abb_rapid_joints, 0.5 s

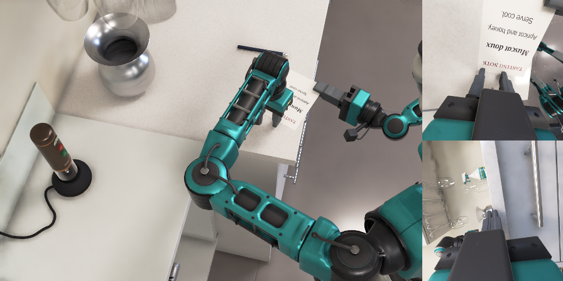R joints 60 39 -109 112 129 63 26, 488 -51 911, 91 42 0, 0 0 -100, 2. L joints 82 28 -86 90 83 -90 -4, 483 104 923, 0 0 -100, -91 -42 0, 35. Torso joints 201. Camera -94 521 2168, 42 -19 -89, -51 -86 -6
T_ROB_R: MoveAbsJ [59.8,38.8,-108.8,111.6,128.6,63.0,26.2], vmax, fine, tool0;
T_ROB_R: g_MoveTo 1.6;
T_ROB_L: MoveAbsJ [82.3,28.3,-86.2,89.9,83.2,-90.1,-3.6], vmax, fine, tool0;
T_ROB_L: g_MoveTo 34.6;
Set_torso [200.8];

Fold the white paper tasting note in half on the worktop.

T_ROB_R: MoveAbsJ [64.2,38.7,-111.8,113.8,131.4,64.3,11.9], vmax, fine, tool0;
T_ROB_R: g_MoveTo 0.4;
T_ROB_L: MoveAbsJ [82.2,28.3,-86.3,89.7,83.1,-90.0,-3.6], vmax, fine, tool0;
